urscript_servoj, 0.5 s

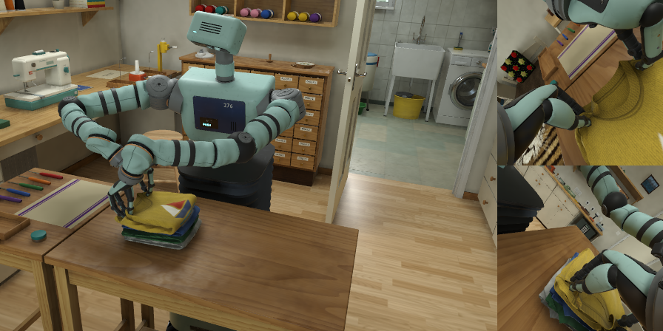R joints 62 69 -55 114 131 -58 -34, 434 -119 89, -1 23 -97, -3 97 23, 0, tips 12 33 106, 18 42 105, 2 40 106. L joints 91 5 -48 45 103 -95 -8, 565 -115 86, -1 22 -97, -3 97 22, 0, tips 12 -31 106, 14 -43 105, 3 -43 106. Torso joints 189. Base. Camera 1472 443 689, -89 -22 -40, -26 96 5
servoj([1.0866, 1.2122, -0.9539, 1.9969, 2.2825, -1.0049, -0.5900]) # right
rq_move(255) # right
set_thumb([0.012, 0.033, 0.106]) # right
set_index([0.018, 0.042, 0.105]) # right
set_middle([0.002, 0.040, 0.106]) # right
servoj([1.5806, 0.0935, -0.8355, 0.7910, 1.8061, -1.6539, -0.1430]) # left
rq_move(255) # left
set_thumb([0.012, -0.031, 0.106]) # left
set_index([0.014, -0.043, 0.105]) # left
set_middle([0.003, -0.043, 0.106]) # left
set_torso([0.189])
set_base([0.000, 0.000, 0.0000])

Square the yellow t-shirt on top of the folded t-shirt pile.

servoj([1.0847, 1.2118, -0.9549, 1.9969, 2.2788, -1.0035, -0.5914]) # right
rq_move(253) # right
set_thumb([0.014, 0.050, 0.100]) # right
set_index([0.017, 0.034, 0.102]) # right
set_middle([0.004, 0.034, 0.104]) # right
servoj([1.5760, 0.0946, -0.8368, 0.7961, 1.8008, -1.6497, -0.1442]) # left
set_thumb([0.014, -0.049, 0.100]) # left
set_index([0.016, -0.032, 0.101]) # left
set_middle([0.004, -0.038, 0.103]) # left
set_base([0.000, 0.000, -0.0001])
